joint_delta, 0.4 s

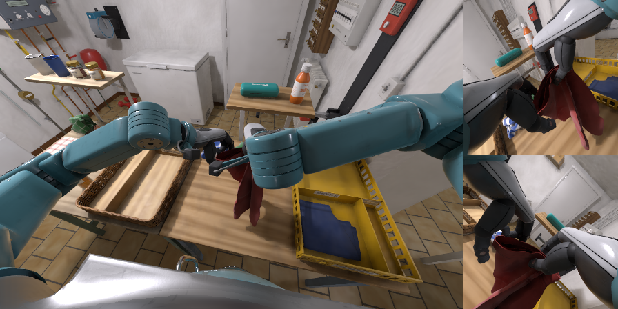R joints 98 15 -95 128 42 -100 106, 404 4 352, 25 2 -97, 96 9 26, 0, tips 23 39 125, 21 54 127, 4 45 124. L joints 54 45 -52 135 53 -74 59, 390 71 325, -7 -35 -94, -92 39 -8, 34, tips 15 -13 125, 15 -80 125, 6 -44 74. Torso joints 419. Base. Head 9 49. Camera 113 12 673, 65 10 -75, 15 -99 0

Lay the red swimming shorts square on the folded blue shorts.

R500500500500500499500500t495521492i498479491m500496498 L500500500500500500500490t500491500i500509500m500500500 B500500500 E499500
